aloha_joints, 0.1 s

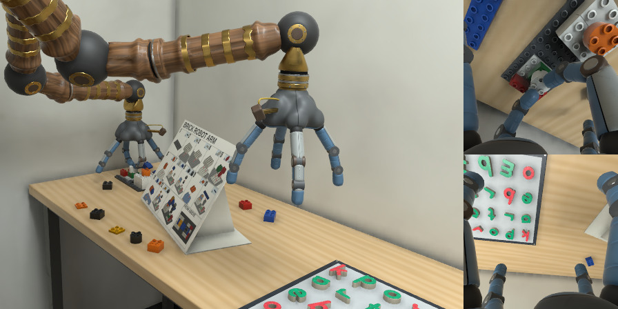R joints -73 50 77 95 -50 -103 -103, 630 25 268, 0 0 -100, 0 100 0, 195, tips 0 -110 179, 109 0 179, 0 109 179, -109 0 179. L joints -58 -36 99 77 36 -85 75, 235 808 50, 0 0 -100, 53 -85 0, 18, tips 0 19 162, 134 0 168, -1 -19 162, -133 0 167. Torso joints 584. Base. Camera 429 -851 540, 10 96 -25, 99 -9 5
[-1.009, -0.629, 1.730, 1.350, 0.621, -1.479, 1.308, 0.09, 0.000, 0.019, 0.162, 0.134, 0.000, 0.168, -0.001, -0.019, 0.162, -0.133, 0.000, 0.167, -1.271, 0.879, 1.346, 1.660, -0.876, -1.797, -1.795, 1.00, 0.000, -0.110, 0.179, 0.109, 0.000, 0.179, 0.000, 0.109, 0.179, -0.109, 0.000, 0.179, 0.584, 0.000, 0.000, 0.000]

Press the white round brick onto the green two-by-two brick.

[-1.010, -0.631, 1.730, 1.351, 0.624, -1.483, 1.309, 0.01, 0.000, 0.016, 0.161, 0.138, 0.000, 0.164, -0.001, -0.015, 0.161, -0.133, 0.000, 0.168, -1.270, 0.881, 1.344, 1.660, -0.877, -1.798, -1.795, 1.00, 0.000, -0.110, 0.179, 0.109, 0.000, 0.179, 0.000, 0.109, 0.179, -0.109, 0.000, 0.179, 0.583, 0.000, 0.000, 0.000]
